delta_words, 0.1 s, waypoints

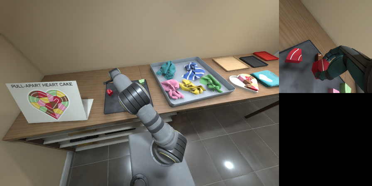R -190 564 536, 0 100 0, -27 0 96, 41, tips 13 11 105, 18 64 105, 3 65 105. Base. Head -10 52. Camera 678, 0 79 62, 100 0 0

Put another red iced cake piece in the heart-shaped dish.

R up 32 ccw 1 close 15t500506499i500498500m500498500 B500500500
